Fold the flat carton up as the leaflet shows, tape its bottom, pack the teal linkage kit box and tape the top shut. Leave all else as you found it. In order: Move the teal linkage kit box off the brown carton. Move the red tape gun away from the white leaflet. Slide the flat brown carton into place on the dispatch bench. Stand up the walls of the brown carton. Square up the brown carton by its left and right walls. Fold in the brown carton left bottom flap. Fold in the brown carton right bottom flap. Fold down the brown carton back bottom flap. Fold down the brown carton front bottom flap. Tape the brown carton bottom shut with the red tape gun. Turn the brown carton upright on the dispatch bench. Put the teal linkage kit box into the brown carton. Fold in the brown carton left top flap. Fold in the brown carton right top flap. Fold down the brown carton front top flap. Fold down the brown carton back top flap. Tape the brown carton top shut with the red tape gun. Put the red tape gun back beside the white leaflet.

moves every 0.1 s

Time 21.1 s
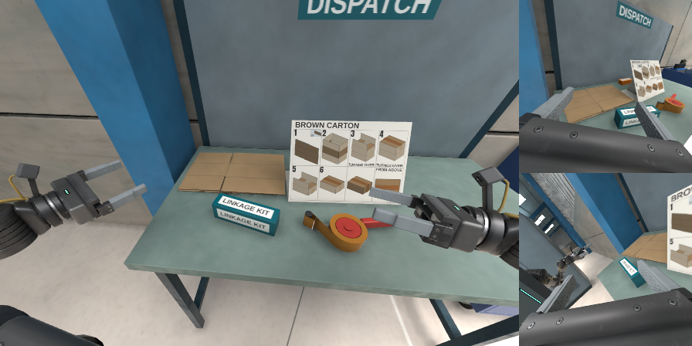C539 R549570317411507546545537581110e638605246 L417577345561507579578512438110e351602241 E515539

hold
R500499500 L500498500
R500495500e500495500 L500494500e500495500
R500489500e500489500 L500489500e500489500
R500483500e500482499 L500483500e501483499
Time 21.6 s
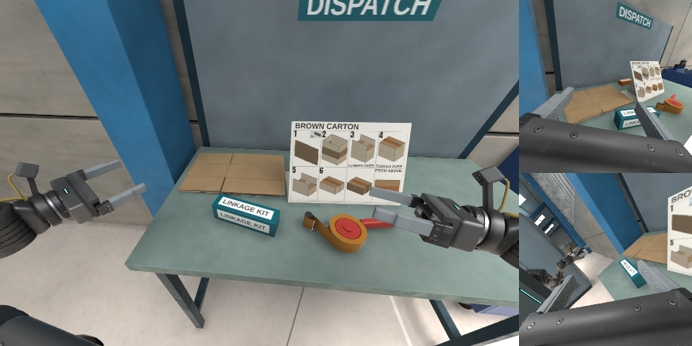C539 R549569317411507546545537581110e638605246 L417576345561507579578512438110e351601241 E515539

R500478499e500478500 L500478500e500478499
R500472499e501474501 L500473500e499474501
R500470500e501473503 L500471500e498472502
R500471500e501473503 L500471500e498473502
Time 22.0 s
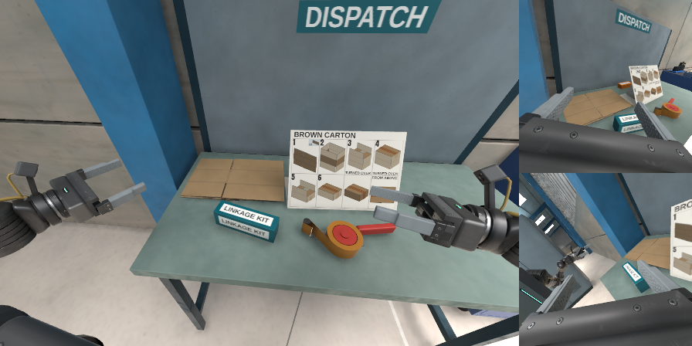C539 R549568317411507546545537581110e639604247 L417575345561507579578512438110e350601241 E515539

R500476500e500476500 L500476500e500476500
R500476500e500476500 L500476499e500477500
R500477500e500477499 L500477499e500477499
R500476500e500477500 L500476500e500477500
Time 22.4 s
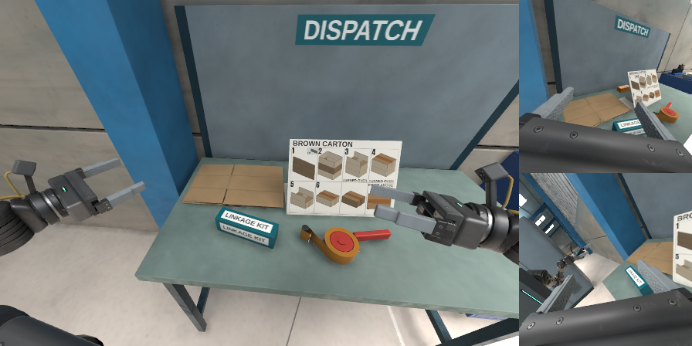C539 R549568317411507546545537581110e639604247 L417575345561507579578512438110e350600241 E515539

R500477500e500477500 L500476500e500476500
R500477500e500477500 L500477500e500477500
R500477500e500477500 L500477500e500477500
R500476500e500477500 L500477500e500477500
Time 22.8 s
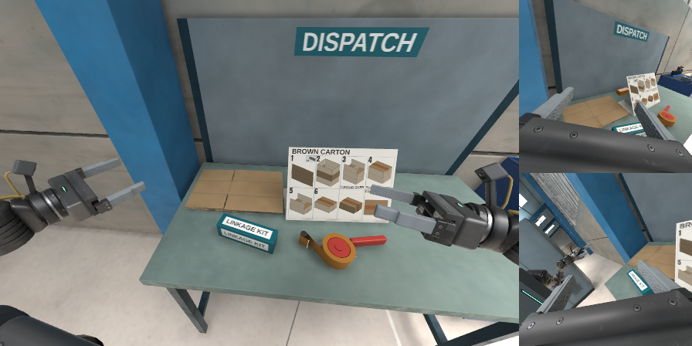C539 R549568317411507545545537581110e639604247 L417575345561507579578512438110e350600241 E515539

R500478500e500478499 L500478500e501478500
R500478500e500478499 L500478500e501478499
R500477500e500477499 L500477500e500477500
R500476500e500476500 L500476500e500476500
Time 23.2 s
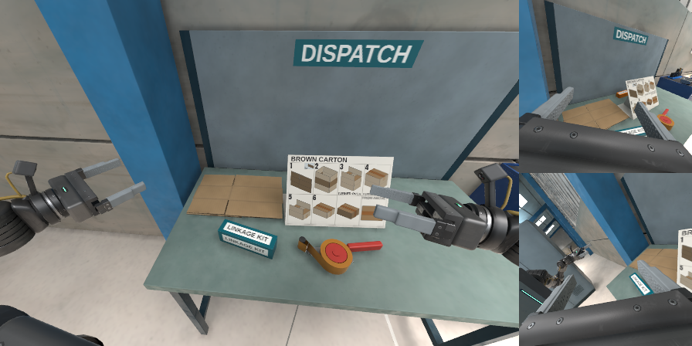C539 R549568317411507546545537581110e639604247 L417575345561507579578512438110e350601241 E515539

R500476500e500476500 L500476500e500475500
R500476499e500476500 L500476500e500476500
R500477499e500477500 L500477500e500477500
R500480500e500479498 L500480500e501479499
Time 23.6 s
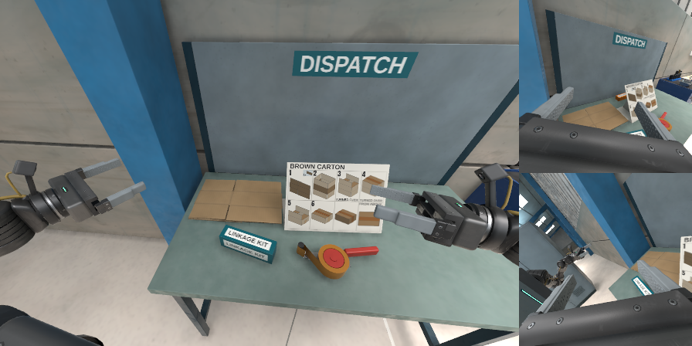C539 R549568317411507545545537581110e639604247 L417575345561507579578512438110e350600241 E515539

R500485500e499483496 L500485500e503483497
R500491500e499489497 L500491500e503490497
hold
hold
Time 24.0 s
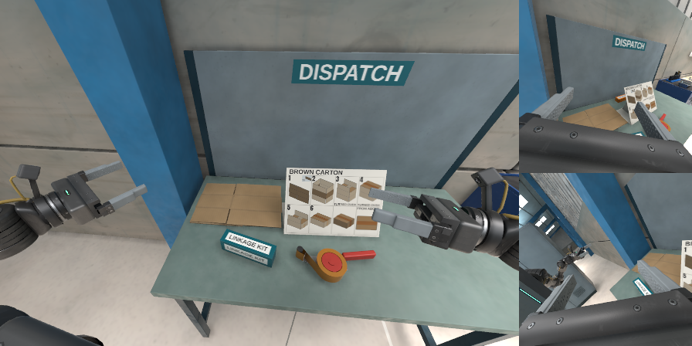C539 R549570317411507546545537581110e638605246 L417577345561507579578512438110e351602241 E515539

hold
hold
hold
E499501
E485513
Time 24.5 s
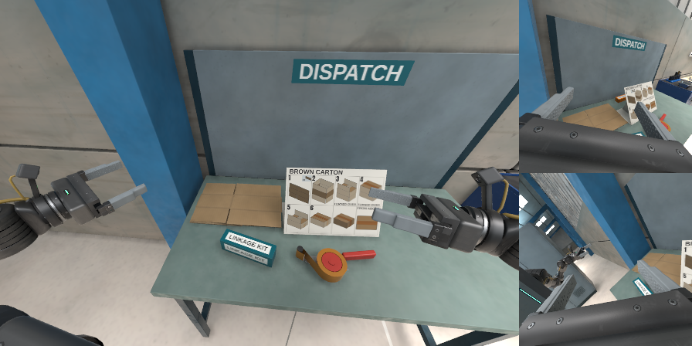C539 R549570317411507545545537581110e638605246 L417577345561507579578512438110e351602241 E515539

E462533
E443550
E442551
E460535
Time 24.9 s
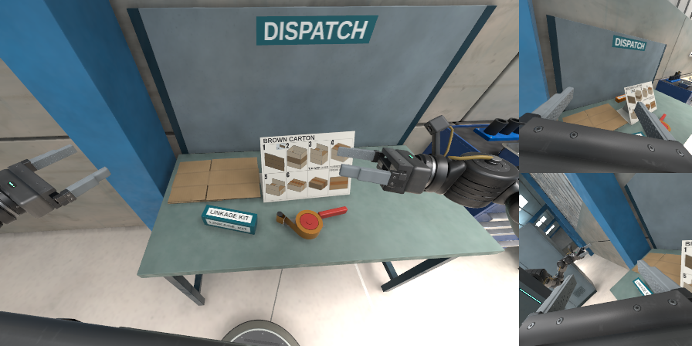C548 R533567327404507528529537588110e633602273 L398574330546507589588512454110e352599215 E504548

hold
hold
hold
hold
hold
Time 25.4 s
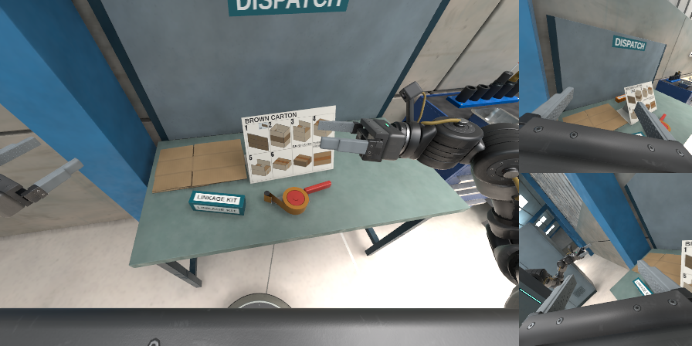C552 R526566330403507521523537590110e630601284 L391573323539507592591512460110e354598206 E500552

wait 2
L501501500
L501503502500500499500
L501505504499501498500
L502508506498501497500e501507507
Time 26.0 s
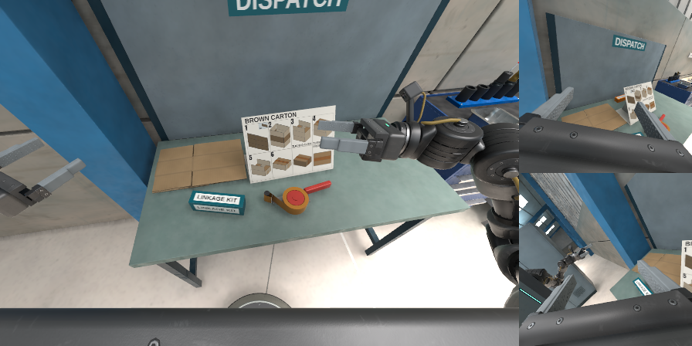C552 R526566330403507521523537590110e630601284 L391574325540507591591510459110e354599206 E500552

L504511507498502497500e502511509
L505515510498502496500e504514512
L507517512497503496500e503514514
L510519514497503495500e505516517
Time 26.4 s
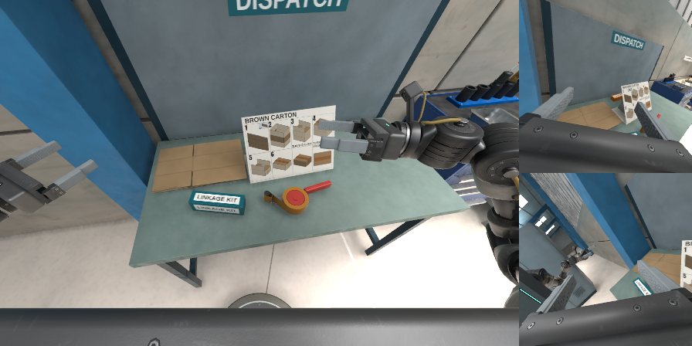C552 R526566330403507521523537590110e630601284 L394580329543508590590504456110e355603211 E500552

L513522515496504494500e506518519
L517524517496505494500e506518522
L522526519495506494500e506519526
L528527521495508495500e507519529
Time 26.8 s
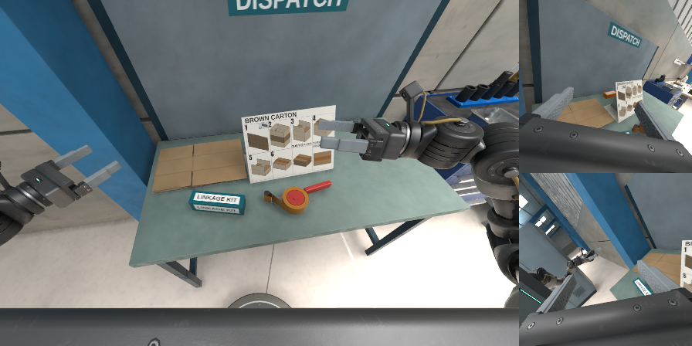C552 R526566330403507522523537590110e630601284 L401590336550509586587494450110e357610219 E500552

L533528521495509495500e508518532
L539529521495511495500e509518535
L545529521494512496500e510517538
L551529520494513497500
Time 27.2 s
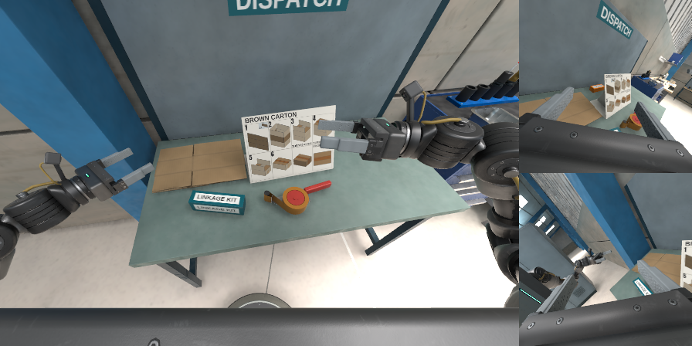C552 R526566330403507522523537590110e630601284 L417601344563511577578485439110e361618233 E500552

L556528519494514499500
L560528516495516500500
L563527513495517502500e511505549
L564527508495518504500e511501550
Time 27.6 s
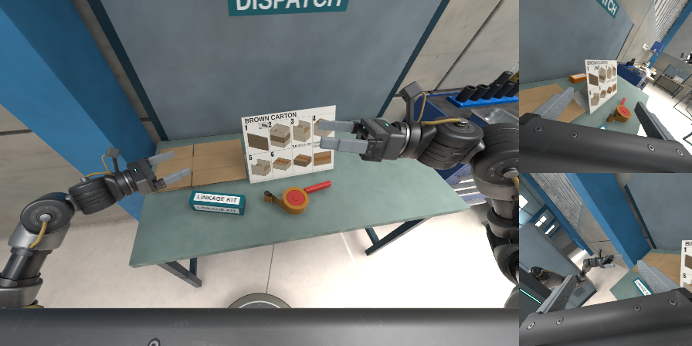C552 R526566330403507522523537590110e630601284 L440612350577516561563481425110e366622250 E500552

L566528504495519506500e511497552
L563527500496519508500e513494552
L560528497497519510500e513490551
L556529493497520512500e514486552
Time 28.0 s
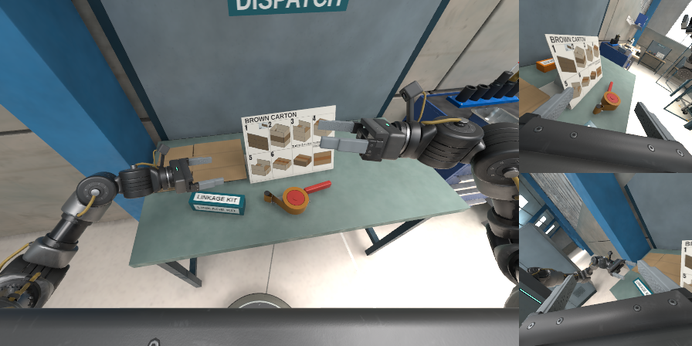C552 R526566330403507522523537590110e630601284 L464623350588528539544483412110e371621270 E500552

L549531491498520513500e513483550
L541532489499519515500e513479548
L533534489499518516500e512476545
L523534489500517518500e512473543
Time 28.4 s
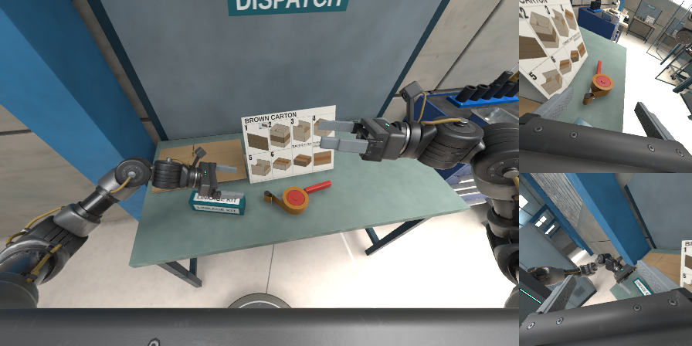C552 R526566330403507522523537590110e630601284 L480635347588546516524488404110e376613289 E500552

L514535490500516519500e512472541
L505534493501514520500e511470537
L496533496502513520500e510468534
L488530499502512520500e510468531
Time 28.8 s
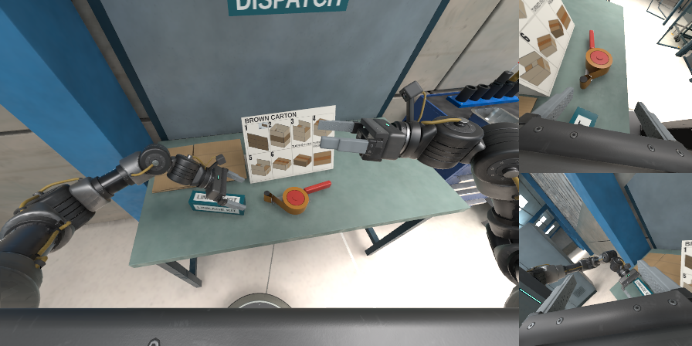C552 R526566330403507522523537590110e630601284 L481648344575567502508494400110e381602303 E500552

L482528502502511519500e510468528
L477525505502509519500e510469525
L473521507503508518500e508470521
L471517509503506517500e507472518
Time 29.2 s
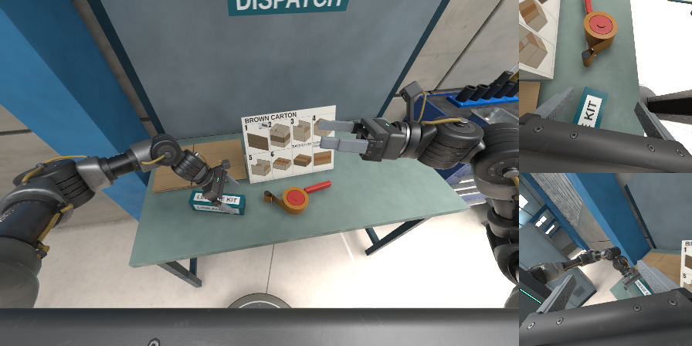C552 R526566330403507522523537590110e630601284 L472658346556583496497497400110e384590313 E500552

L469514510502505516500e506474515
L469511510502504515500e506474514
R500500500 L472508510502504513500e505478511
L475505510502503511500e505482509
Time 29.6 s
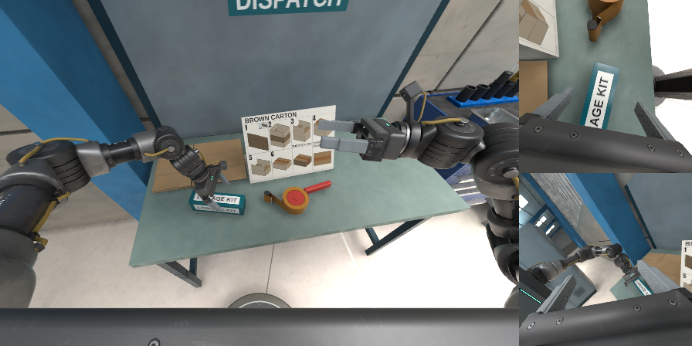C552 R526566330403507521523537590110e630601284 L462662350541591496492499400110e386581318 E500552

L479503508502502509500e503486506
L483501506502502507500e503489505
L488501504501501505500e502490504
L493501503e502494503
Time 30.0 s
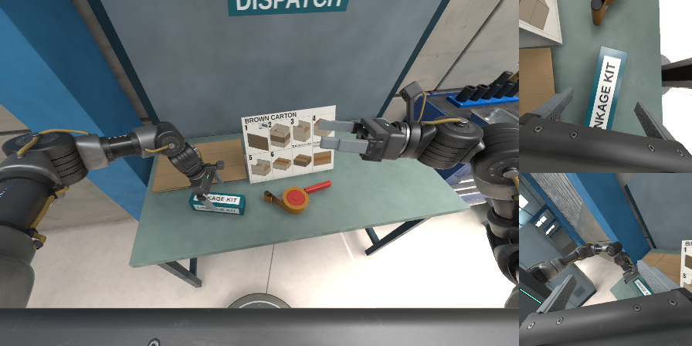C552 R526566330403507521523537590110e630601284 L455663352531595496489500401110e387576320 E500552

L497500501500500501500e501499501
hold
hold
L500500500
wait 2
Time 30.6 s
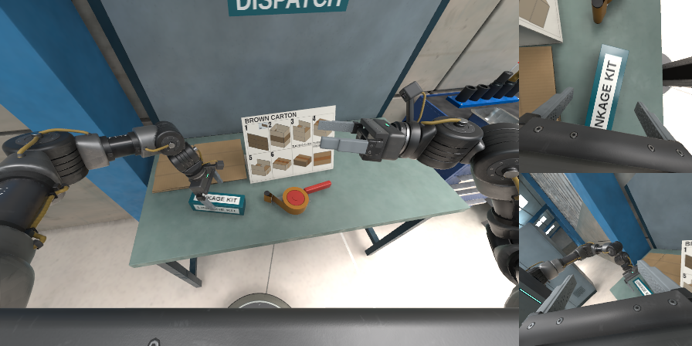C552 R526566330403507521523537590110e630601284 L454663353531595497489500401110e387576320 E500552

R498502502500499500500
R495505504500498499500
R492509506500497498500e496499508
R488513509500497498500e495497510
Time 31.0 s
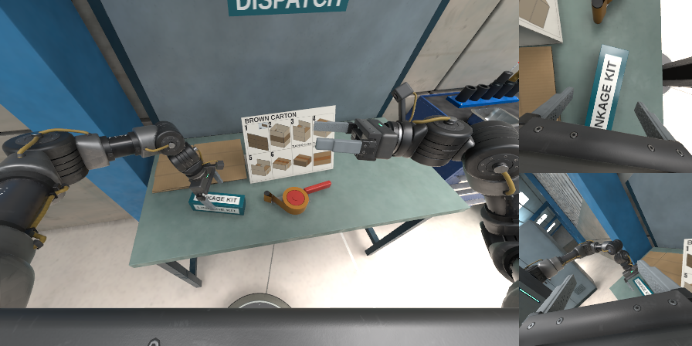C552 R524568332402508519520537591110e629601285 L454663353531595496489500401110e387576320 E500552

R485517511500496497500e493497513
R482522513500494496500e489498517
R479527514501493495500e488496520
R475534515501492494500e486495522
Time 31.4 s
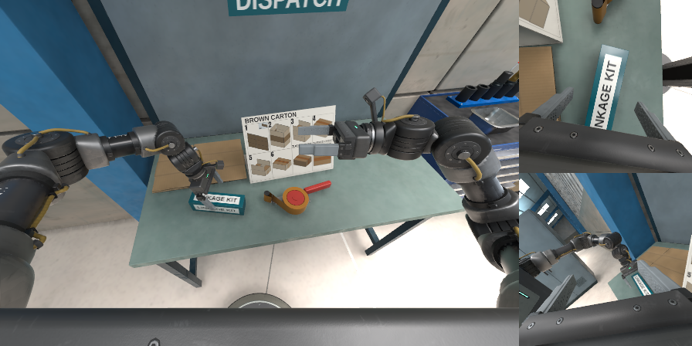C552 R517577337401513511515535592110e625600292 L454663353531595497489500401110e387576320 E500552

R473540514502491492500e485493523
R473546513502491491500e483491525
R473551511503490489500e482489526
R476556510504490488500e481487526
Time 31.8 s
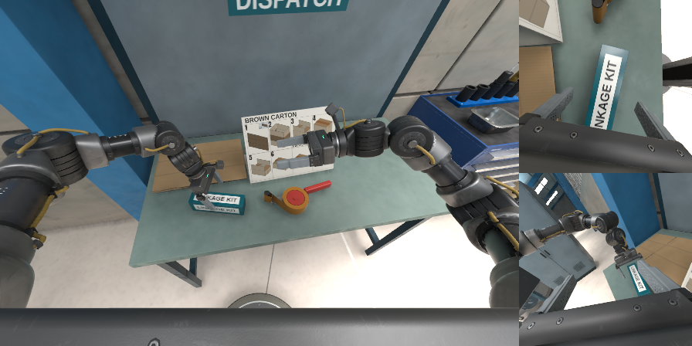C552 R506595342403525498506531595110e619597301 L454663353531595496489500401110e387576320 E500552

R480561509505489486500e480484527
R485567508506489484500e480482526
R493568508507489483500e480481526
R501569509508489482500e480479524
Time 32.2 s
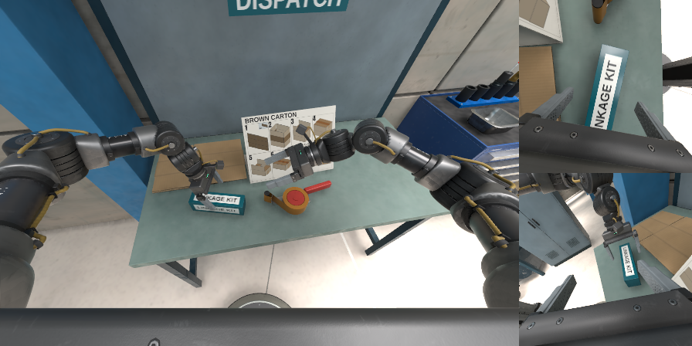C552 R501621345412545487497523597110e611591311 L454663353531595497489500401110e387576320 E500552

R511569510508489482500e480478523
R521566512509488481500e481476521
R531561515510489480500e482476520
R539554518511489480500e483475518
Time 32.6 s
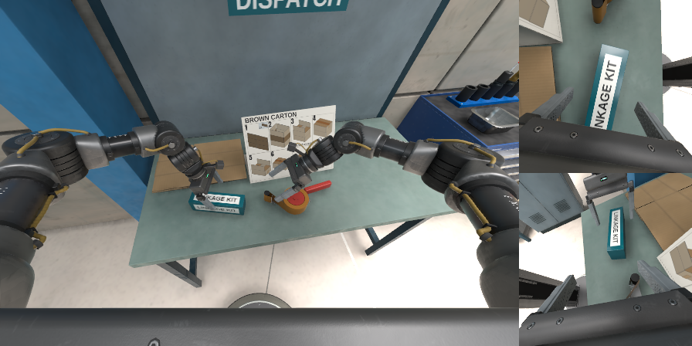C552 R510646350428567481486513598110e603582319 L454663353531595496489500401110e387576320 E500552

R545547521510489480500e483475515
R549539522510490481500e484476515
R551531524510491482500e486477513
R550522524509492484500e488479511
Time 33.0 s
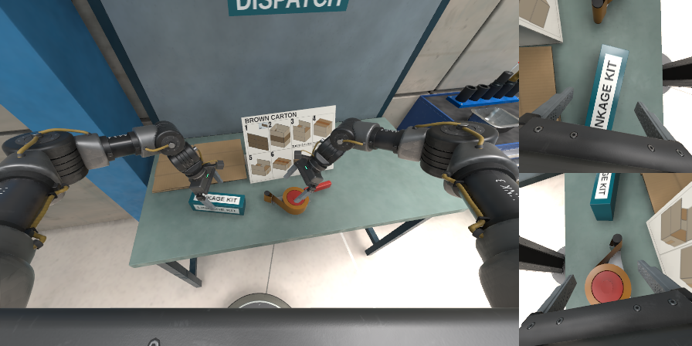C552 R528661359449584483475504597110e597573325 L454663353531595496489500401110e387576320 E500552

R547515523508492485500
R542509521507493487500
R536505518506495489500
R528502514504496492500
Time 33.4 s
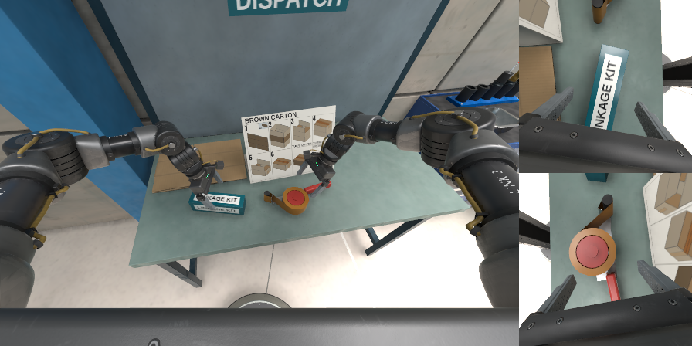C552 R544664367464592487467501594110e594568327 L454663353531595496489500401110e387576320 E500552

R519501510503497494500
R510500505
hold
hold
hold
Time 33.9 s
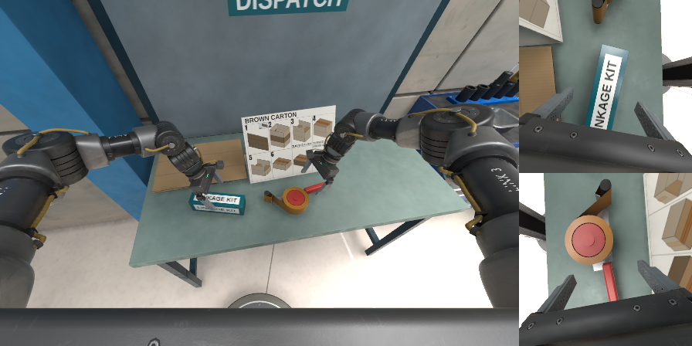C552 R548665369468594488465500594110e593566328 L454663353531595496489500401110e387576320 E500552

R502509500500501500460 L500510499
R503519501500502500500 L500521499
R503528500 L500529499500500501500
R502529501501501500500 L500529500
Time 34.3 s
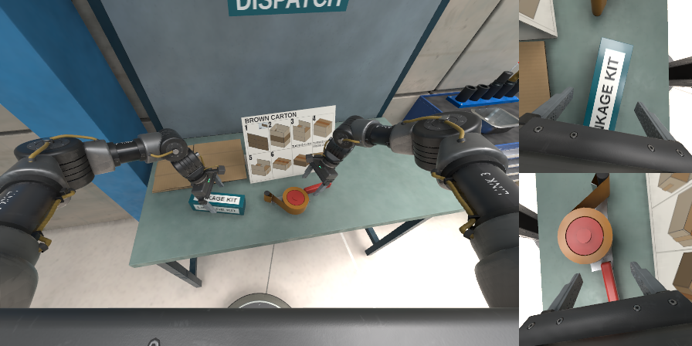C552 R549672369468594488467500594079e591570328 L454671352530595496489500401110e389580320 E500552

R501529500 L500527500
R501527500 L500526499
R500524499 L500523500
R499520500 L500521499
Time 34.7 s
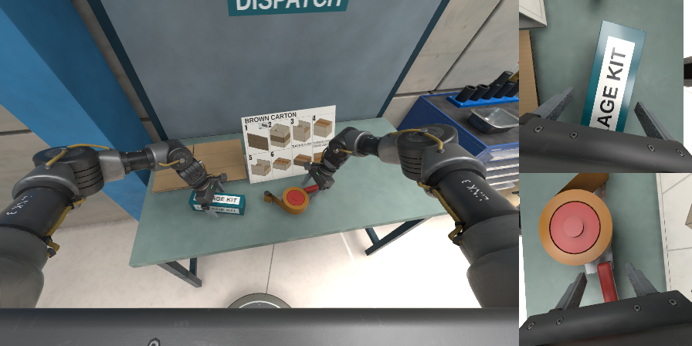C552 R549682369468594489467500594070e587578327 L454680353530595496489500401110e392585319 E500552

R500513500 L500513500
R500505500
hold
R500500499500500500460 L500500500501500500460
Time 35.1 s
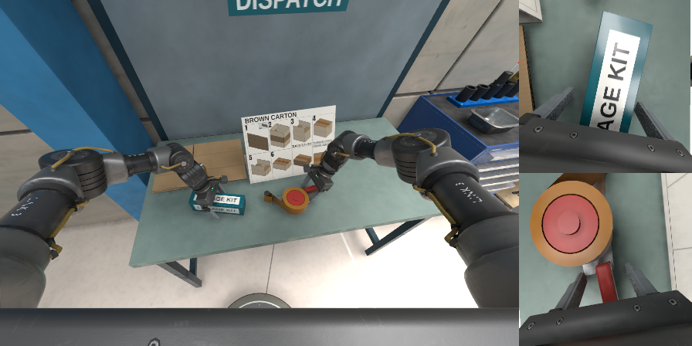C552 R549684369468594489467500594070e586581327 L454683352530595497489500401110e393587319 E500552

R500500500500500500460 L500500500500500500460
R500500500500500500460 L500500500500500500460
L500500500500500500460
R500500500500500500460 L500500500500500500460
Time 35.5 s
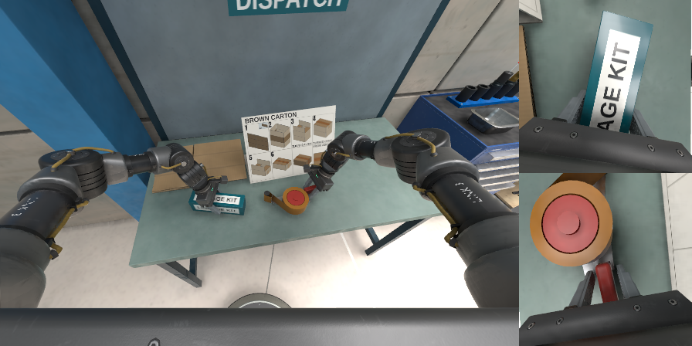C552 R549685369468594489467500594033e586581327 L454683352530595497489500401059e393587319 E500552

R500499500500500500460 L500499499500500500460
L500499500500500500490
L500499500500500500490
L500499500500500500490
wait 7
L500498500
hold
hold
R500492499 L500489499
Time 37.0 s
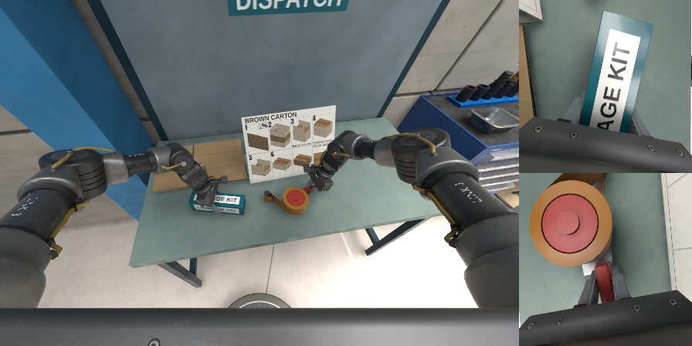C552 R549685369468594489467500594022e586581327 L454683352530595497489500401058e393587319 E500552

R500484499 L500479498
R500474497 L501468493
R501470493 L502463485
R502472491 L502465483
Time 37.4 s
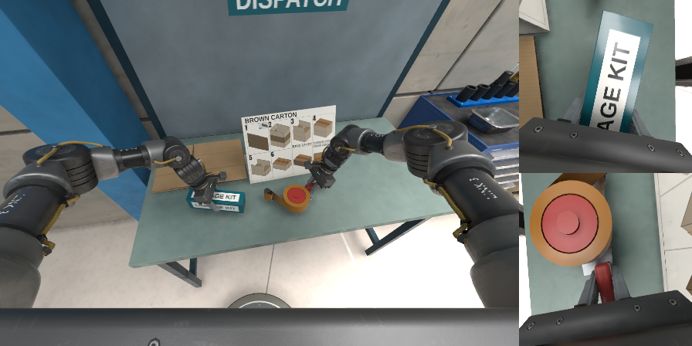C552 R549677368469594490467499594022e591575326 L455673350530595497489500401058e389582318 E500552

R501478491 L503472485
R500488494 L502485490
R500494498
hold
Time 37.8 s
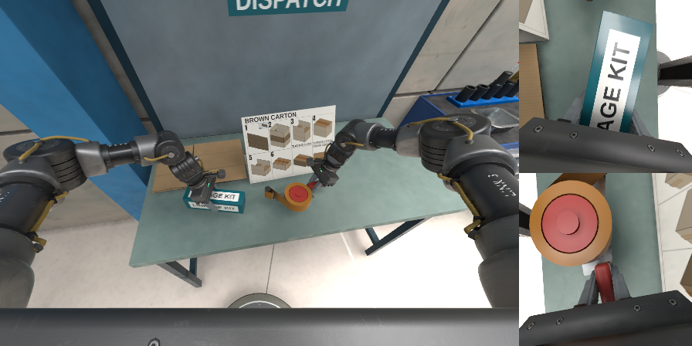C552 R549672366468594490467499594022e595571326 L455666346530595497489500401058e385579318 E500552

R500499499499500501500
hold
R500498498
hold
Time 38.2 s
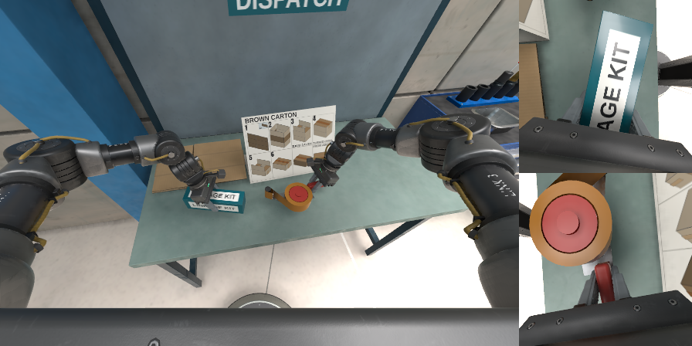C552 R549672366468594489467500594022e595571326 L455666346530595497489500401058e386579318 E500552

hold
hold
hold
R505499498499505501500
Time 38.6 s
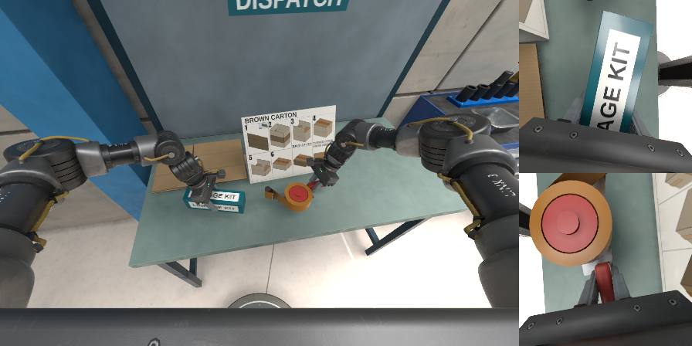C552 R549672366468594489467500594022e595571326 L455667346530595497489500401058e386579318 E500552

R511499497499510501500
R518500496499516501500
R522500496500518502500
R524500495500520502500
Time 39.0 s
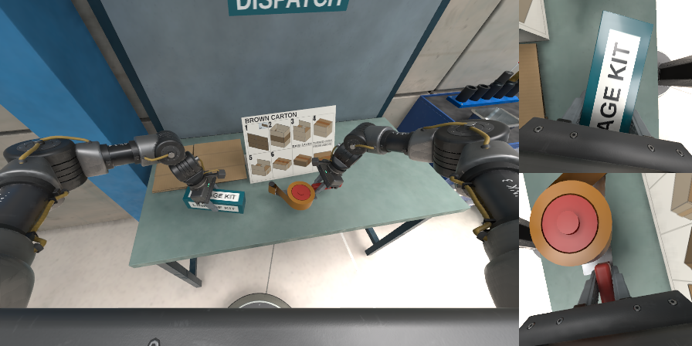C552 R555673365467594495485500599022e603572322 L455667346530595497489500401058e386579318 E500552

R524500494499520501500
R523500492499521501500
R522499491500520501500
R522498490500520501500e528499480
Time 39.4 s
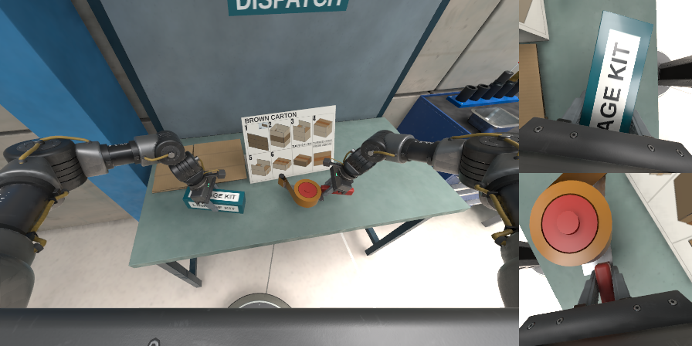C552 R564673363466594504513500599022e615573315 L455667346530595497489500401058e386579318 E500552

R522498489500520501500
R522498489500521501500
R522498488500521501500
R520498489500520502500
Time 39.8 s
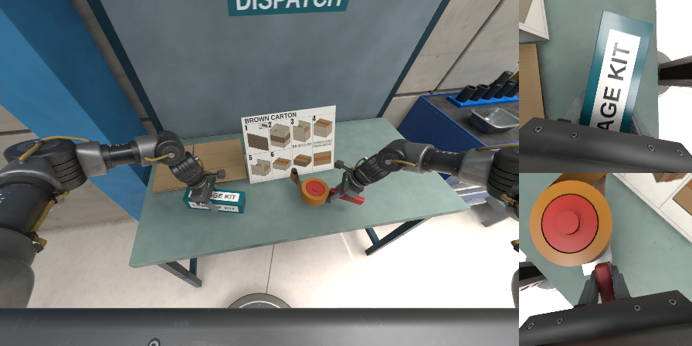C552 R573673359469594514541500591022e624574307 L455667346530595497489500401058e386579318 E500552

R519498488500520502500
R519499488500520501500
R519499489500521501500
R518502489500521501500
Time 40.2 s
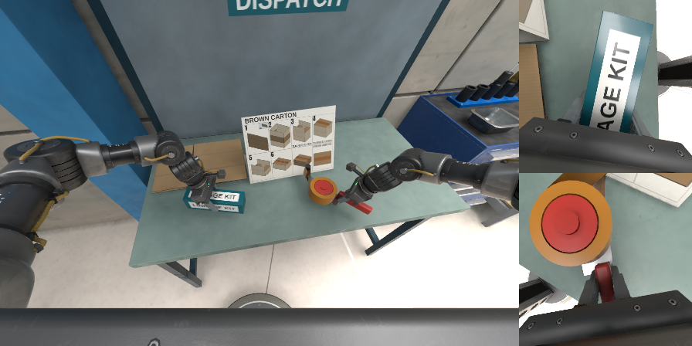C552 R580674355474594522564500577022e631574299 L455667346530595497489500401058e386579318 E500552

R518502490501520501500 L500498499
R517504489501520501500
R517506490501520501500
R513512491500517501500
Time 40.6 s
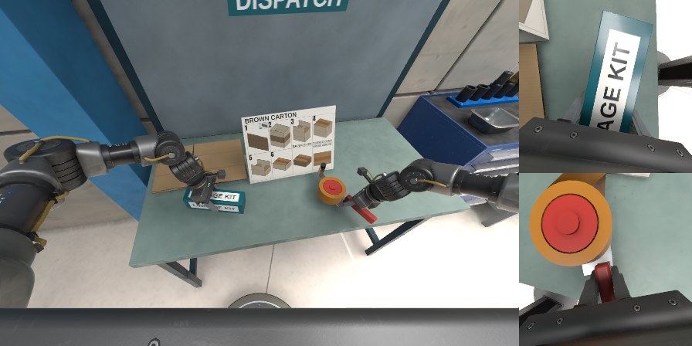C552 R587676351481594528583500556022e636576293 L455667346530595497489500401058e386579318 E500552

R511518493500513501500
R506520495
R502518498501503499540
R500509500501501499540
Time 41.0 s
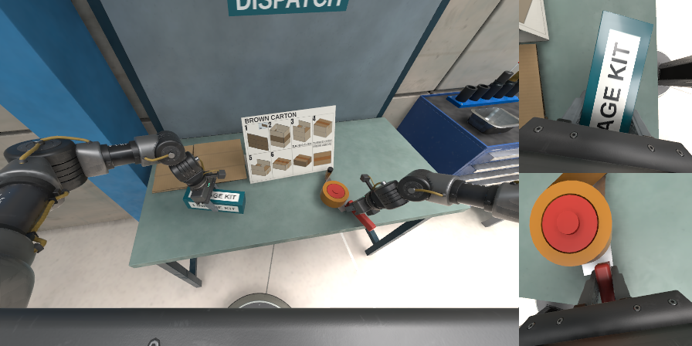C552 R590683349484594530589500545022e635580291 L455667346530595497489500401058e386579318 E500552

R499503499501500500540
R500500498501500501535
R500500499
R500500500500500500500
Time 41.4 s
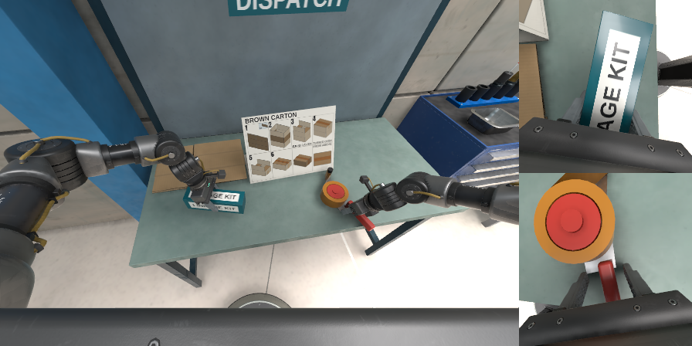C552 R590684350485594531589500545066e635581292 L455667346530595497489500401058e386579318 E500552

hold
hold
R500499499
hold
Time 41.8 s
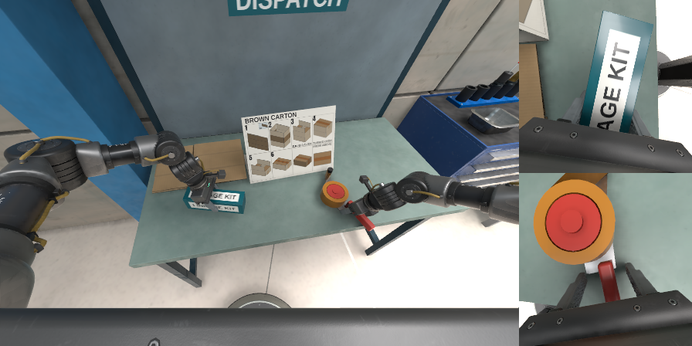C552 R590684350485594530589500545070e635581292 L455667346530595497489500401058e386579318 E500552

hold
hold
R500488500
R500474500e507482499
